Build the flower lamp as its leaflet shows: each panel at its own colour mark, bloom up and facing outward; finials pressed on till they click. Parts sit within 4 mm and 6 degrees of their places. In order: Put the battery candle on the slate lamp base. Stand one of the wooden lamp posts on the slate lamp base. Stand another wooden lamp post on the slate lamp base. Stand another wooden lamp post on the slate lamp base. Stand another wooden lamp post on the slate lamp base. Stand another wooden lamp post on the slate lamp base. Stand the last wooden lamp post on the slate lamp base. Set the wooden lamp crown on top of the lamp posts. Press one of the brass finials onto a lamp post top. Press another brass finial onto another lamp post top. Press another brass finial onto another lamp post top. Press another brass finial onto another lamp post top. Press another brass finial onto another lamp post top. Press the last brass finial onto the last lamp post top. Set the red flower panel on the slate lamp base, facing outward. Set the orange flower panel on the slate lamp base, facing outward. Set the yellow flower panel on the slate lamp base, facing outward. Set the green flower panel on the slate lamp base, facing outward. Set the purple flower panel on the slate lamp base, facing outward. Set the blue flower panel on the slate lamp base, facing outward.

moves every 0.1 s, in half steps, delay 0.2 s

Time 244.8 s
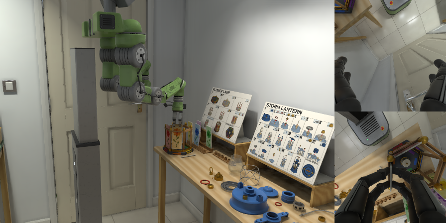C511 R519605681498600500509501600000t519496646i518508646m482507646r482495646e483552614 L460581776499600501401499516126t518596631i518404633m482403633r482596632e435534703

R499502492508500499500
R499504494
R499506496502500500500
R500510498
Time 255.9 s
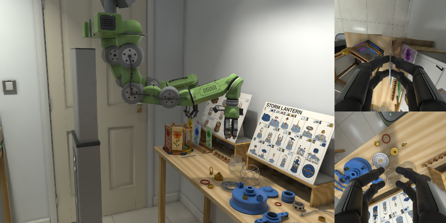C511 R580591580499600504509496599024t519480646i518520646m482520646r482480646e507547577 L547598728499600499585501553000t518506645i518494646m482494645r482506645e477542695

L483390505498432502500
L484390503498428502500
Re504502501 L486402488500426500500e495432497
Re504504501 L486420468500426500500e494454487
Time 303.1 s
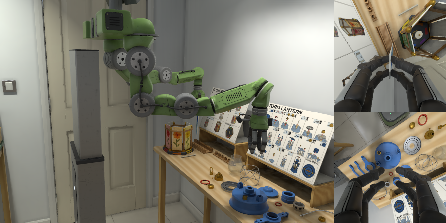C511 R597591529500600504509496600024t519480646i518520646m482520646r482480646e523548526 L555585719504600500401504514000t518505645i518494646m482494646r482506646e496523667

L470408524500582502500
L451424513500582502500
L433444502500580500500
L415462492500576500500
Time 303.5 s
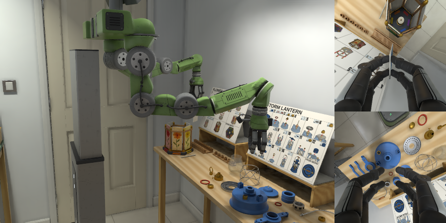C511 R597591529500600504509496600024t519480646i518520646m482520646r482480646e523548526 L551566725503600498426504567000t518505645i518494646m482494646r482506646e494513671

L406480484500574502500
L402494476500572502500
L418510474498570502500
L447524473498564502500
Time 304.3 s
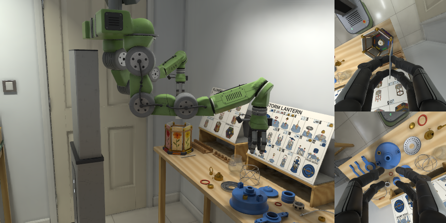C511 R597591529499600504509496600024t519480646i518520646m482520646r482480646e524548526 L527566718501600497511503599000t518505645i518494646m482494646r482506646e477527662

L495502495
hold
hold
L498498500496502501500
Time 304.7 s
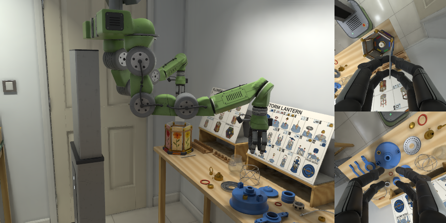C511 R597591529500600504509496600024t519480646i518520646m482520646r482480646e523548526 L527569717500600497514503599000t518505645i518494646m482494646r482506646e477529661

L498500500492502501500
L498512500
L498524498498500500500
L498518498
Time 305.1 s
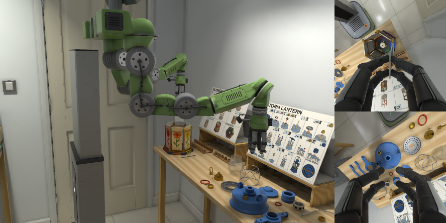C511 R597591529499600504509496600024t519480646i518520646m482520646r482480646e523548526 L527570717500600493515507599000t518505645i518494646m482494646r482506646e478527663

hold
hold
L497498496
hold
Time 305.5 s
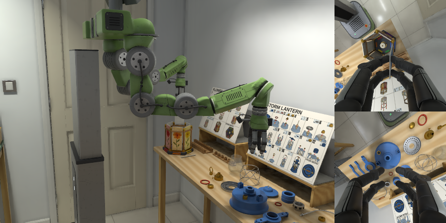C511 R597591529500600504509496600024t519480646i518520646m482520646r482480646e523548526 L527572717499600493515507599000t518505645i518494646m482494646r482506646e478529663

L500498498
hold
L500502498
L498508498
L498510498
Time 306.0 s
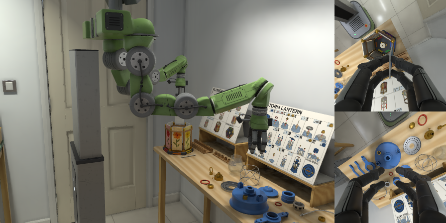C511 R597591529499600504509496600024t519480646i518520646m482520646r482480646e523548526 L527572717499600493515507599000t518505645i518494646m482494646r482506646e478529663

L498508498
L498508498
L498510498
L498510498
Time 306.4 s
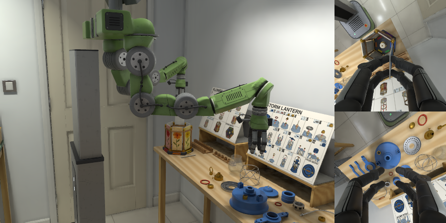C511 R597591529500600504509496600024t519480646i518520646m482520646r482480646e523548526 L527574717499600493515507599000t518505645i518494646m482494646r482506646e478531663

L497510496
hold
hold
Lt501470480i499544463m499544463r499459467
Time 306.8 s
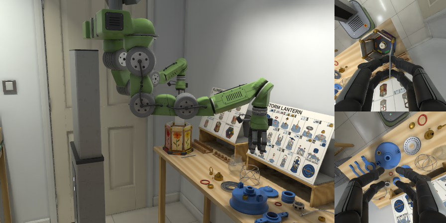C511 R597591529500600504509496600024t519480646i518520646m482520646r482480646e523548526 L527577717499600493515507599000t518505645i518494646m482494646r482506646e478533663

hold
L498502498
L498518498
L498538498502500500500
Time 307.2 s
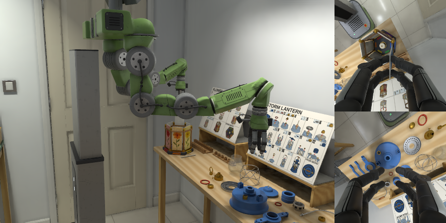C511 R597591529500600504509496600024t519480646i518520646m482520646r482480646e523548526 L527577717499600493515507599000t519505645i518494646m482494646r482506646e478533663

L496562499504500499500
L495578497506500497500
L495584497
L495578497506500499500
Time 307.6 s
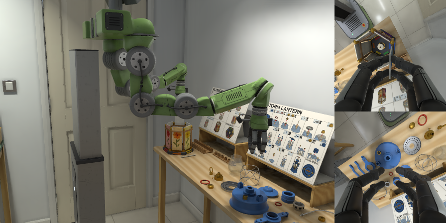C511 R597591529500600504509496600024t519480646i518520646m482520646r482480646e523548526 L527589717500600495515505599000t519505645i518494646m482494646r482506646e477542661

L495560497
L497542496
L498520498
L498506498
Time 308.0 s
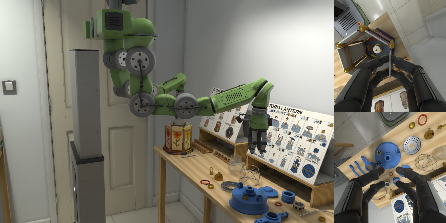C511 R597591529500600504509496600024t519480646i518520646m482520646r482480646e523548526 L526603717500600497515503599000t519505645i518494646m482494646r482506646e475551659

L498498498502500498500
hold
hold
L500500498
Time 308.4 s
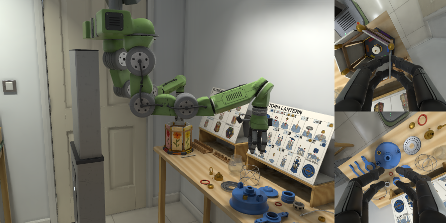C511 R597591529500600504509496600024t519480646i518520646m482520646r482480646e523548526 L526604717501600498516502599000t519505645i518494646m482494646r482506646e475552659

L500504498
L502508498
L502508498498500502500
L500506500496500501500
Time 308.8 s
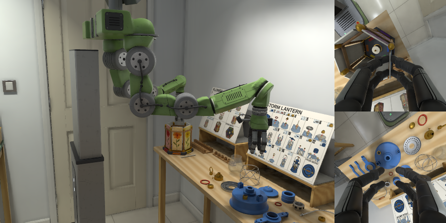C511 R597591529500600504509496600024t519480646i518520646m482520646r482480646e523548526 L527605717501600498515502599000t519505645i518494646m482494646r482506646e475552659

L498504500494500501500
L496504501492500501500
L498502502494500501500
L498504500
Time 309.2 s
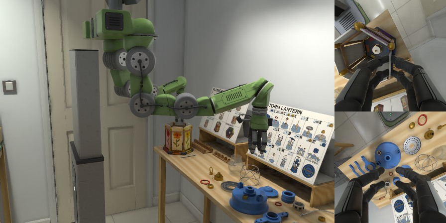C511 R597591529500600504509496600024t519480646i518520646m482520646r482480646e523548526 L527606717500600494515506599000t519505645i518494646m482494646r482506646e476551661

L500506498t500471480i499545462m499544462r499459467
L500508498
L500510498
L498510498
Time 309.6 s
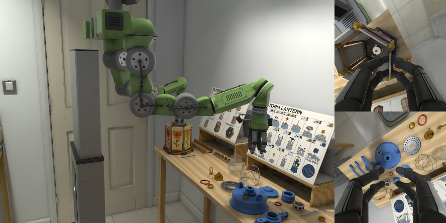C511 R597591529500600504509496600024t519480646i518520646m482520646r482480646e523548526 L527608717500600492515508599000t519505645i518494646m482494646r482506646e477550662

L498508498
L498506498
L498506498
L498498498
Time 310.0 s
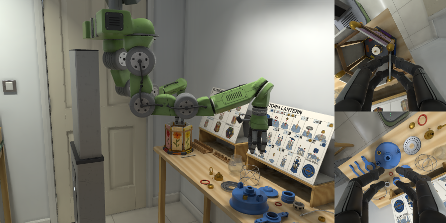C511 R597591529500600504509496600024t519480646i518520646m482520646r482480646e523548526 L527610717500600493515507599000t519505645i518494646m482494646r482506645e477551662

hold
hold
hold
hold
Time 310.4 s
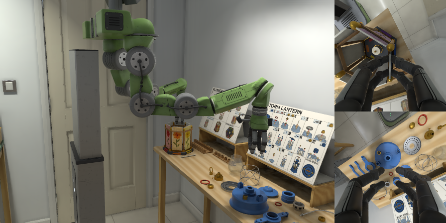C511 R597591529499600504509496600024t519480646i518520646m482520646r482480646e523548526 L527610717499600493515507599000t519505645i518494646m482494646r482506645e477551662

hold
Lt500477486i499537474m499536474r499467478
Lt500492496i500514493m500514493r500487494
Lt500501500i500500501m500500501r500500501
Lt500501500i500499500m500499500r500501500
Lt500501499i500499499m500499499r500501499
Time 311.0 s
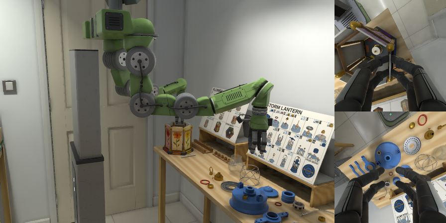C511 R597591529500600504509496600024t519480646i518520646m482520646r482480646e523548526 L527610717500600493515507599000t519507646i518493647m482493647r482507646e477551662

Lt500501499i500499499m500499499r500501499
Lt500505500i500494500m500494500r500505500
Lt500513501i500487500m500487500r500512501
Lt499510501i500490500m500489500
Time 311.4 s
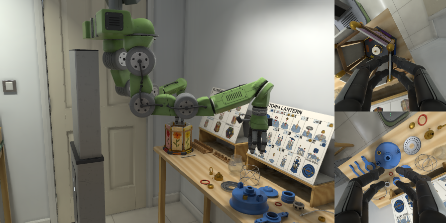C511 R597591529500600504509496600024t519480646i518520646m482520646r482480646e523548526 L527610717500600492515508599003t519509645i518490647m482491647r482509646e477551662

Lm500494500r500506501
Lr500502500
hold
L497496496
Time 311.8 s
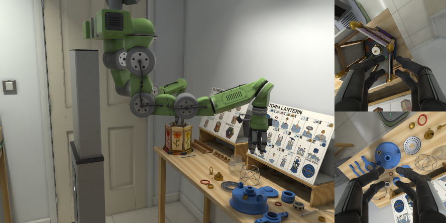C511 R597591529500600504509496600024t519480646i518520646m482520646r482480646e523548526 L527610717500600492515507599024t518520646i518480647m482480647r482520647e477551662

L497478496
L493460495
L476456488
L456458479
L433456467
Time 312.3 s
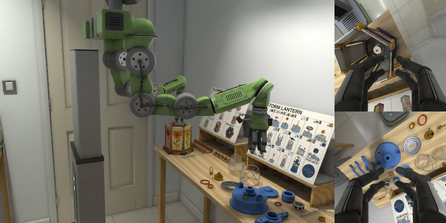C511 R597591529499600504509496600024t519480646i518520646m482520646r482480646e523548526 L525603716500600493515507599024t518520646i518480647m482480647r482520647e475550660

L418452460
L414452458
L418454463
L436464473
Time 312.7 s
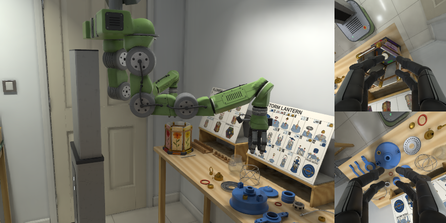C511 R597591529499600504509496600024t519480646i518520646m482520646r482480646e523548526 L510594709501600494515506599024t518520646i518480647m482480647r482520647e464549651

L456476483
L476490492
hold
hold
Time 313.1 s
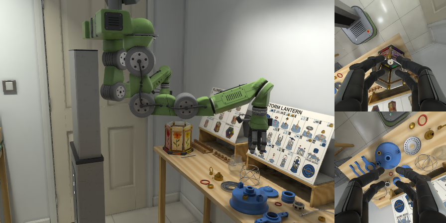C511 R597591529499600504509496600024t519480646i518520646m482520646r482480646e524548526 L500588705500600493515507599024t518520646i518480647m482480647r482520647e458546646

hold
hold
hold
hold
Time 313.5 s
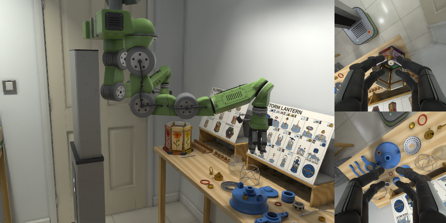C511 R597591529499600504509496600024t519480646i518520646m482520646r482480646e524548526 L500588705500600492515507599024t518520646i518480647m482480647r482520647e458546646

hold
hold
hold
hold
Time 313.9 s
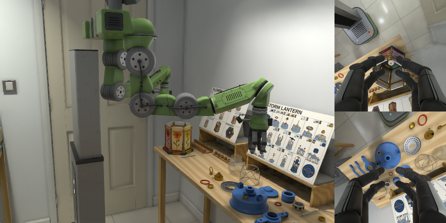C511 R597591529500600504509496600024t519480646i518520646m482520646r482480646e524548526 L500588705500600492515507599024t518520646i518480647m482480647r482520647e458546646

L498498498
hold
hold
hold
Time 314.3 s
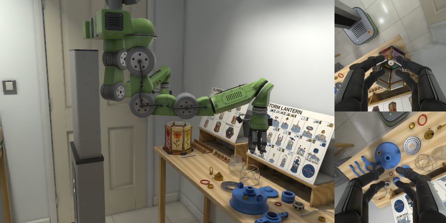C511 R597591529500600504509496600024t519480646i518520646m482520646r482480646e524548526 L500588705500600493515507599024t518520646i518480647m482480647r482520647e458546646

done
